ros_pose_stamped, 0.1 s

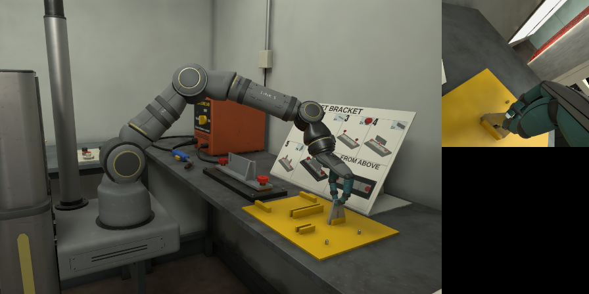R 496 -310 59, 0 1 -100, -1 -100 -1, 1, tips 13 32 105, 17 46 105, 4 45 106. Base. Camera -94 -807 336, 47 86 -21, 88 -47 1
pose: {position: {x: 0.4957, y: -0.3095, z: 0.0594}, orientation: {x: -1.000, y: 0.003, z: -0.002, w: 0.003}}
gripper: {position: 0.0009}
thumb: {thumb_x: 0.0132, thumb_y: 0.0321, thumb_z: 0.1045}
index: {index_x: 0.0174, index_y: 0.0456, index_z: 0.1051}
middle: {middle_x: 0.0037, middle_y: 0.0454, middle_z: 0.1062}
base: {forward: 0.0000, left: 0.0000, turn_left: 0.000}

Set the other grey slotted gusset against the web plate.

pose: {position: {x: 0.4963, y: -0.3072, z: 0.0760}, orientation: {x: -1.000, y: 0.003, z: -0.002, w: 0.003}}
gripper: {position: 0.0005}
thumb: {thumb_x: 0.0150, thumb_y: 0.0503, thumb_z: 0.0976}
index: {index_x: 0.0165, index_y: 0.0355, index_z: 0.1011}
middle: {middle_x: 0.0041, middle_y: 0.0373, middle_z: 0.1024}
base: {forward: -0.0001, left: 0.0001, turn_left: 0.000}
